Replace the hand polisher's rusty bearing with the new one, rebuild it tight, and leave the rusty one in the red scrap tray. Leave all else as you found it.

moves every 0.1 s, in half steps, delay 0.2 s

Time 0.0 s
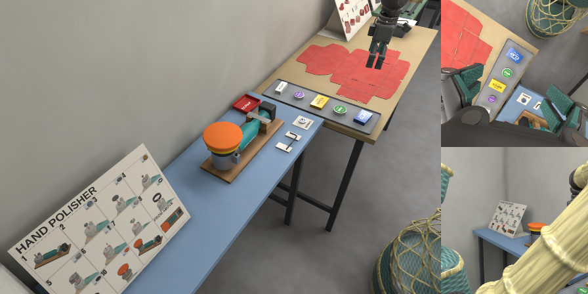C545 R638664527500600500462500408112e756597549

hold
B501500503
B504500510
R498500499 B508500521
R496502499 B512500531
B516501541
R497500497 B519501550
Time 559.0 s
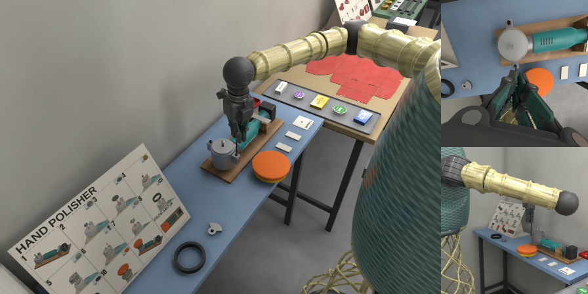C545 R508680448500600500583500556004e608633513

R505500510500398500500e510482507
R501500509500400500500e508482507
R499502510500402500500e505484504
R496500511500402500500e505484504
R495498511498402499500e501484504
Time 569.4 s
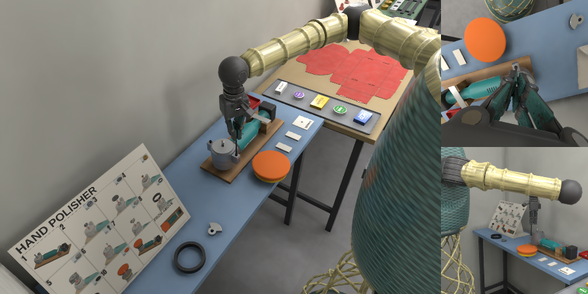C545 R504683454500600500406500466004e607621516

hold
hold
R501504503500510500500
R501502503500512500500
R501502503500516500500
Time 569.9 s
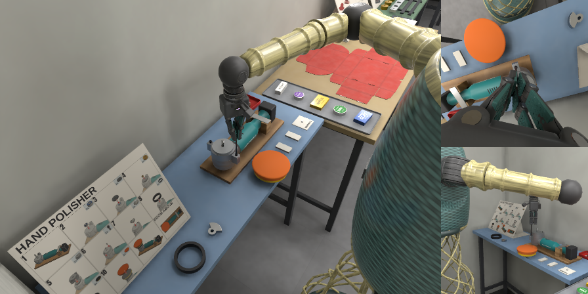C545 R505683454500600500405500468004e608621516

R501502503499518502500
R501502503499518502500
R501502503500516500500
hold
hold
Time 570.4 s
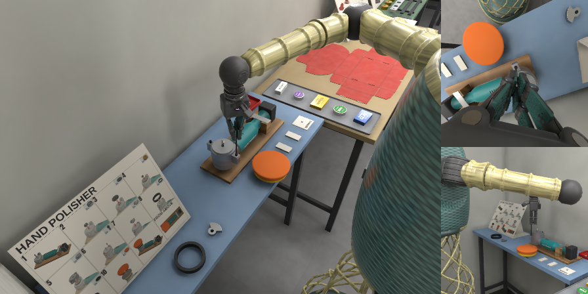C545 R505683454500600500403500476004e608621516

R501502503499506502500
R499502502499502502500e506510500
R499502502499500502500
R499502502500498500500
R499502502500496500500
hold
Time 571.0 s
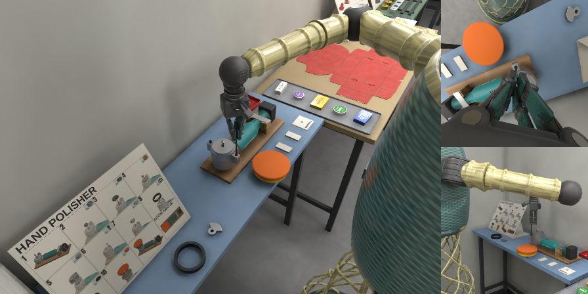C545 R505683454500600500403500476004e608622516

hold
R499502502500504500500
R499502502500508500500
R501502503502512501500
R501502503502518501500
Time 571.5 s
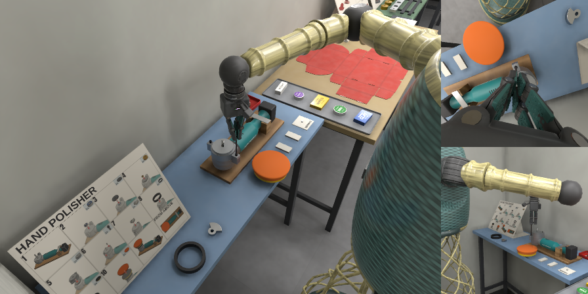C545 R505683454500600499404500473004e608622516

R501502503500522500500
R501502503500522500500
R503502503499524502500
R503502503499524502500
R503502503500520500500
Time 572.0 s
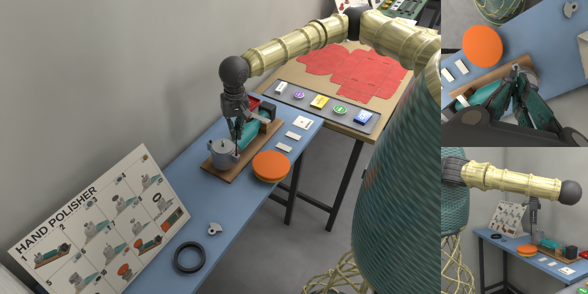C545 R505683454501600500401501483004e608622516

R501502503500516500500
R501502503499514502500
hold
hold
R501502503500512500500
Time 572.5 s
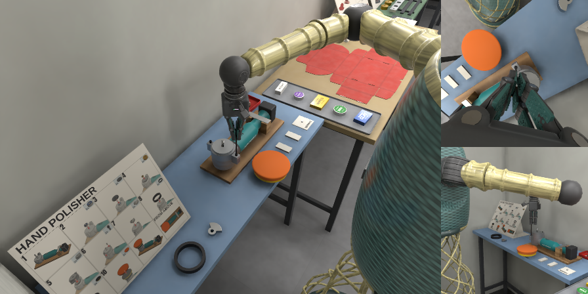C545 R505683454500600500400500494005e608622516

R503502503500516500500e504510499
R503502503500520500500
R503502503499522502500
R503502503499524502500
R504502501500524500500
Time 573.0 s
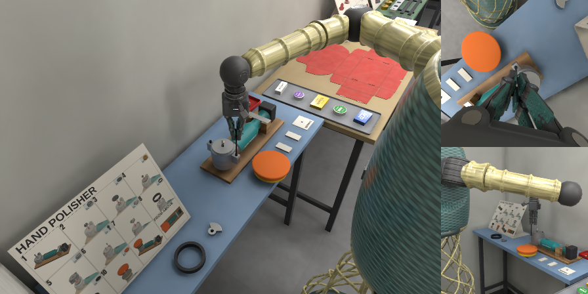C545 R506683454501600500400501498005e609623516

R504502501500522500500
R504504501500520500500
hold
hold
R503502503499504502500
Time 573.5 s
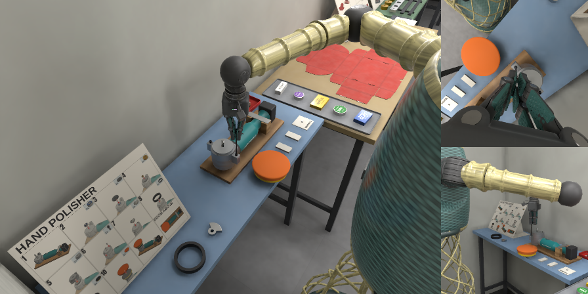C545 R506683454501600500401501512006e609623516

R501502503499500502500
R501502503500496500500
R499500502500492500500
R499500502500492500500
R499500502502492501500e503506499
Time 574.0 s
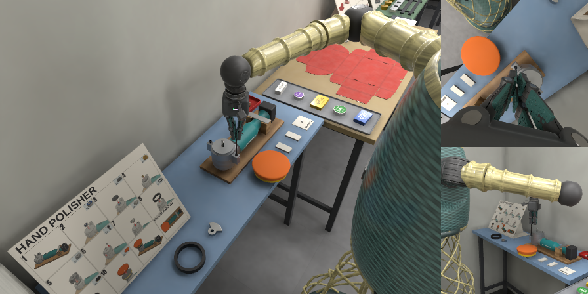C545 R506683454501600499400501508004e609623516

hold
R499500502502498501500
hold
hold
R500496500
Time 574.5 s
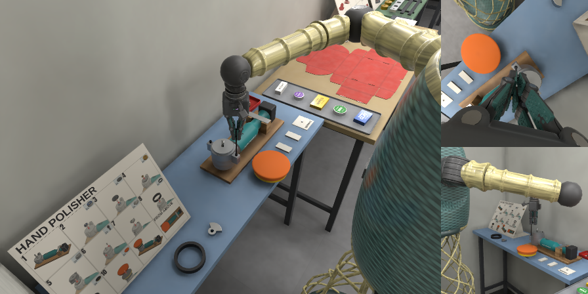C545 R506683454500600499400500503004e609623516

R500492500
R500488500
R500484500
R499476502502494501500
R498468506500488500500
R494468513500480500500
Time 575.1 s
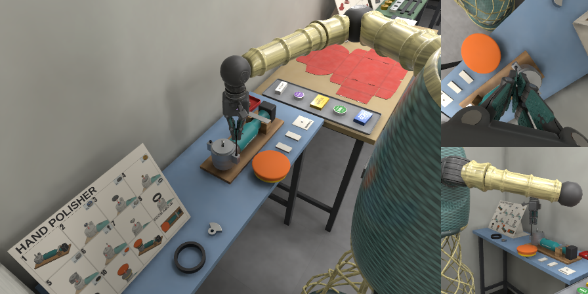C545 R506683454500600499400500503004e609623516

R491486516500470500500
R487494521500466500500
R487494523500466500500e499496502
R487494521500466500500e498498499
R486494519502464501500e497496501
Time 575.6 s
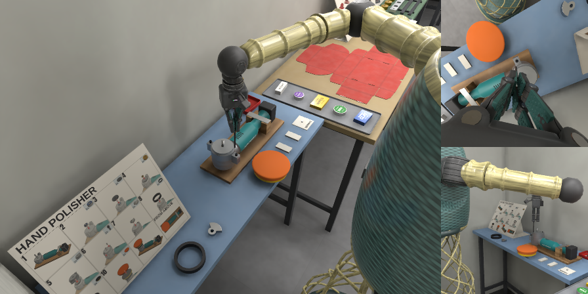C545 R504678458500600499402500481004e609619516

R484494518502466501500
R484498516500466500500
R483496516500466500500
R483498514500466500500
R480500510500466500500
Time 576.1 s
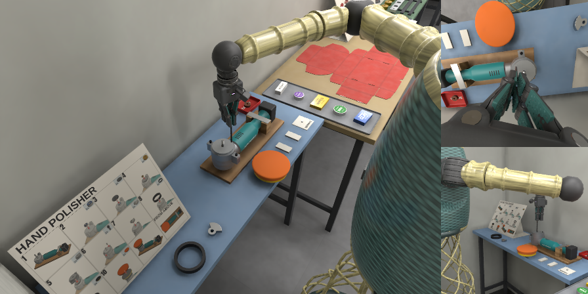C545 R500677464500600500415500448004e608617517

R478500510500466500500e489504496
R479500508501464503500
R481500509501464503500
R482498509500466500500
R479496508500466500500
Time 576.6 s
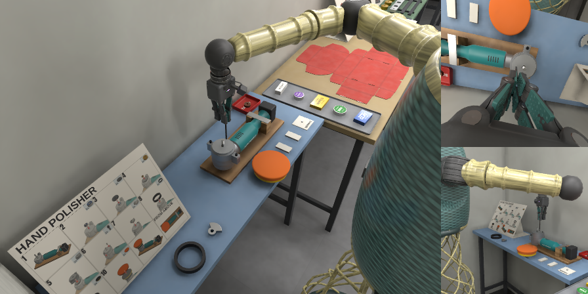C545 R494677467500600500436500423004e605617516

R477500505500466500500
R477504501500466500500e480504496
R475504499502466501500e478506495
R476504497502466501500e476502495
R474504496500466500500e477502493
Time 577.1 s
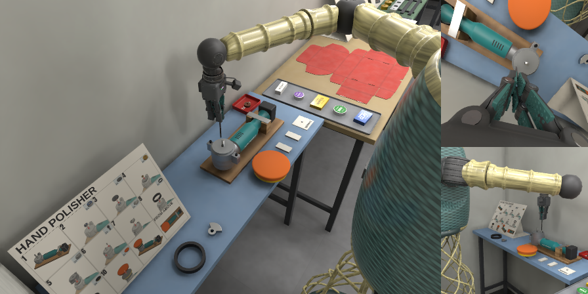C545 R489677469500600499464500407004e600616515

R475506494500466500500
R476506497499466502500
R478508495499468502500
R484506499500478500500
R490508499502486501500
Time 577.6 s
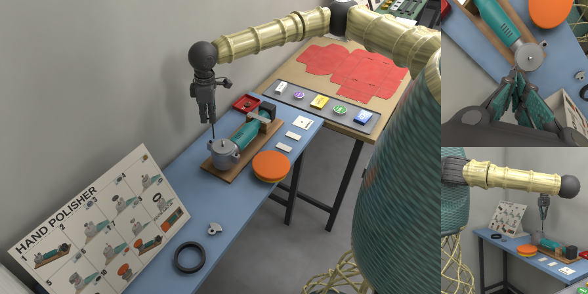C545 R482679468500600499496499400004e594616513

R494506498502492501500
R497506497500496500500
hold
hold
hold
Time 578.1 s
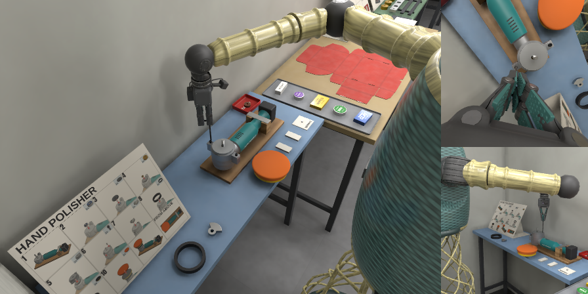C545 R480681468500600500506500400004e591616512

hold
R499500497
R499502497500498500500
R501502498
R501502498500500500500
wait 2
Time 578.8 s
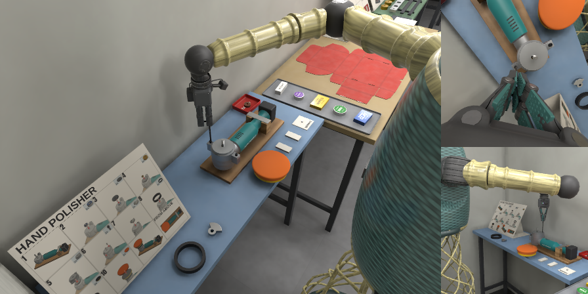C545 R480681468500600500507500400004e591616512

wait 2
R498500499
hold
R497502501
R499504502
R500504500
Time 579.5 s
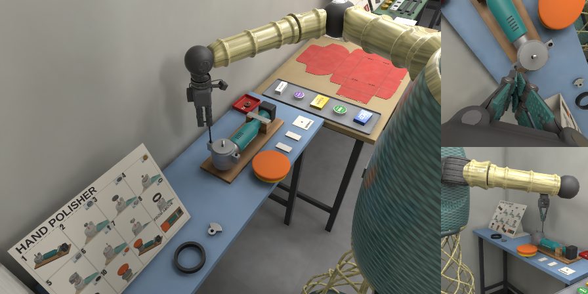C545 R479682467500600500506500400004e591617512

hold
hold
R500504500500506500500
R500502500500512500500
R499504502500520500500e502510501
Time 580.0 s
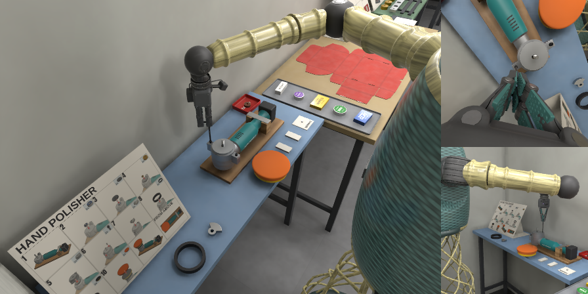C545 R479682468500600500506500400004e591617512

R501504503500526500500e502508501
R501504503500528500500e503508499
R501504503500528500500
R501504503500528500500
R501504503501528498500
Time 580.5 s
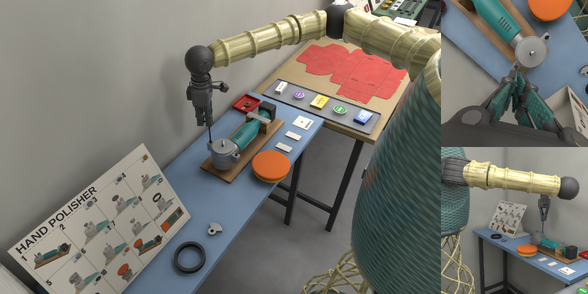C545 R479682468500600499485499401004e591618512

R501504503501528498500
R502504501500528500500
R504504501500528500500
R504506501500528500500e504512499
R503506503501528498500
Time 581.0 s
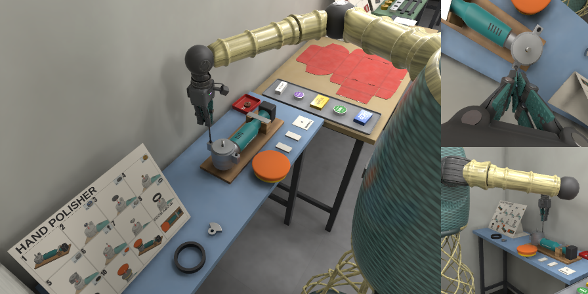C545 R480682469500600500460500408004e592618512

R504506501501528498500
R504506501501530498500
R504506501500530500500
R503506503498528499500
R503506503498528499500
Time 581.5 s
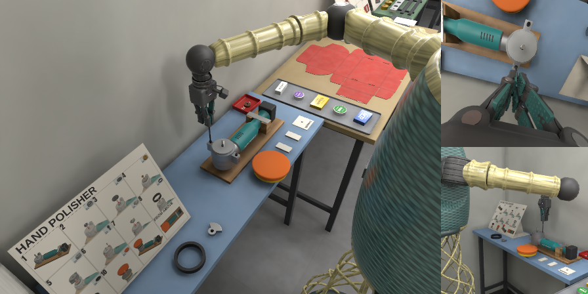C545 R480682470500600500437500422004e592619512

R504506501499528497500e503512499
R504506501501528498500
R504506499500528500500
R504506499500528500500
R504506499500522500500
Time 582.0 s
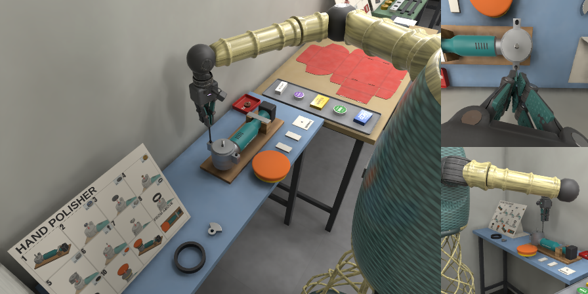C545 R481682470500600500420500441004e593620512

R503506499499516497500
R503506499499510497500
hold
hold
R504506499498518499500
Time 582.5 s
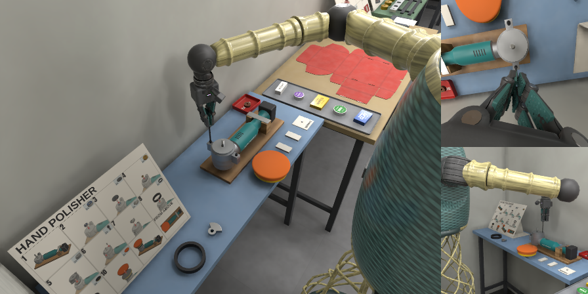C545 R481682471500600500411500454004e594620513

R506506500498538499500e506512500
R509506499499558497500e506516500
R509506499499576497500e506514500
R509506499499584497500e508514500
R509508497500584500500e508514500
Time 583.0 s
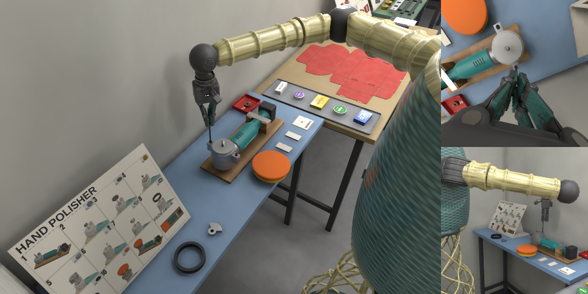C545 R483682471500600500401500485004e595622513

R510506495500584500500e509514499
R510504495500586500500e507514498
R508502494498586499500e505512497
R506502494498586499500e504514499
R505502491501584498500e503514499
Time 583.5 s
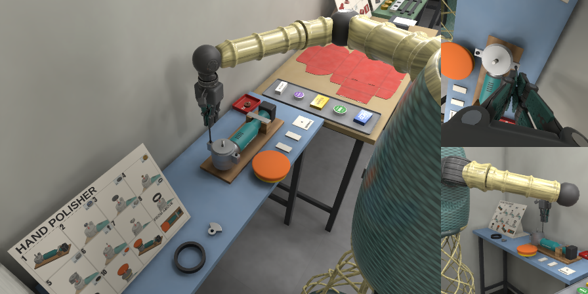C545 R485683470500600500420500560004e597625513

R505502489501584498500e501514496
R503502490500584500500e501514496
R503502490500584500500e499514496
R499502489500584500500e497516497
R497502491498584499500e494516494
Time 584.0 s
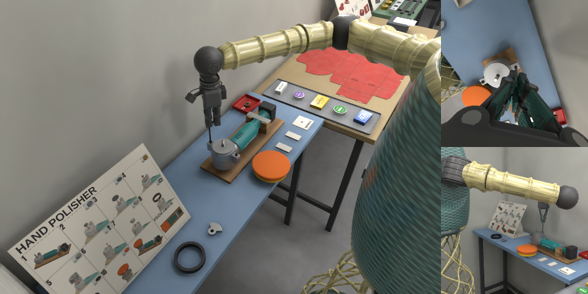C545 R486683468500600500487500599004e598628512

R497502491499584497500e494516494
R495502490500584500500e494516494
R494502492500586500500e492518493
R492502493500586500500e492518493
R491502495500584500500e492516493
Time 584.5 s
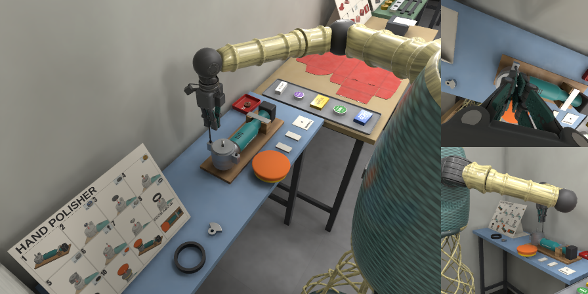C545 R485683466500600500561500579004e597632511

R490502497500584500500e492518493
R490502499500584500500e492518491
R492502500500584500500e492518491
R491502501500584500500e494518492
R491502503502582501500e492518491
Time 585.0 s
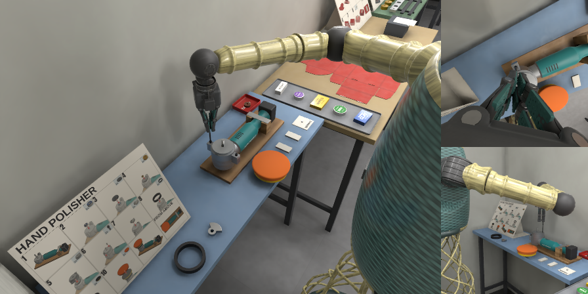C545 R483683464500600499599500512004e595637509

R492502504503568499500
R495502503501548498500
R497502503500526500500
hold
hold
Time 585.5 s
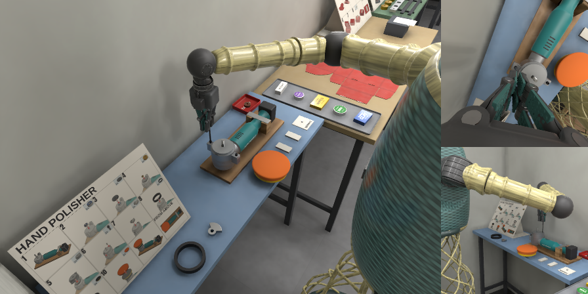C545 R481683465500600499589499454004e593640507

hold
R500498500
R500494500
R500488500
R502484501503496499500
R503484499503478499500
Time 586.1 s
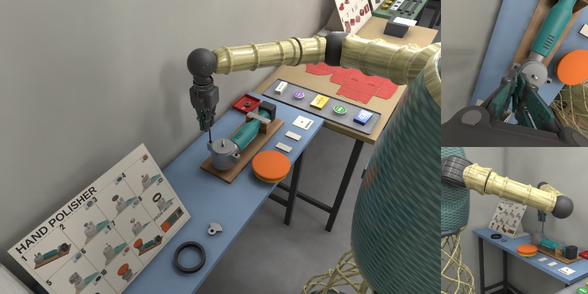C545 R481683465500600499588500452004e593641507

R505492497500454500500e503490505
R507496498500426500500e508490507
R511498499500406500500e510484507
R511498499500400500500e510480509
R510498501500398500500e512480510
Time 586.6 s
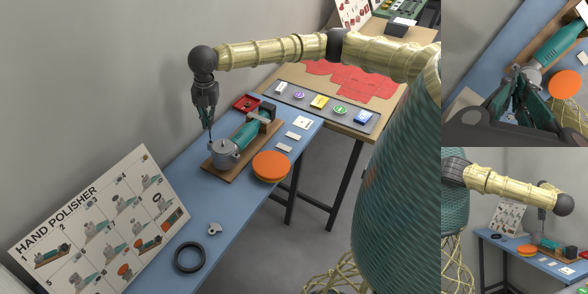C545 R482680465500600500600500493004e593638508

R510500503500398500500e510480509
R507498504498398499500e510480507
R506500506498398499500e510482507
R506498508499396502500e510482507
R505500510499396502500e508482507
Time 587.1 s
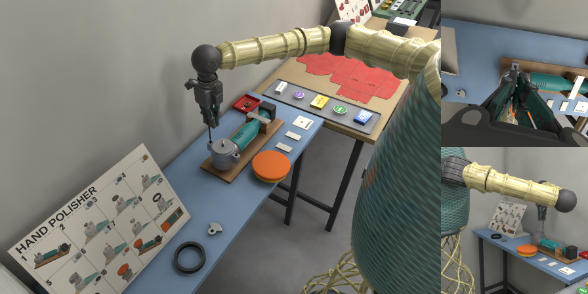C545 R485680466500600500564500577004e596632511

R503498511500398500500e505482506
R499498510500398500500e503482505
R498500508500396500500e501484504
R495500509500396500500e499486504
R495500509500398500500e497486503
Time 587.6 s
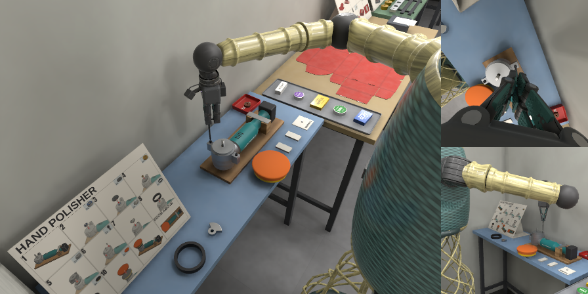C545 R486680469500600500473501596004e598627512

R494500506500398500500e497486501
R490498505499396502500e494486500
R489498503500396500500e492486500
R489500501500398500500e489488501
R488498498500398500500e489488501
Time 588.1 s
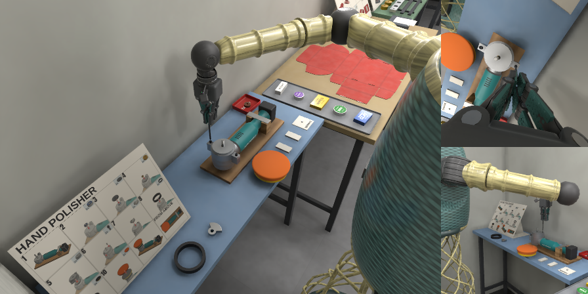C545 R484680471500600499405500532004e597623513

R489498496500396500500e490490499
R489498495499396502500e490486499
R490502493499398502500e490488499
R492502491500398500500e490492499
R495502490502396501500e490490499
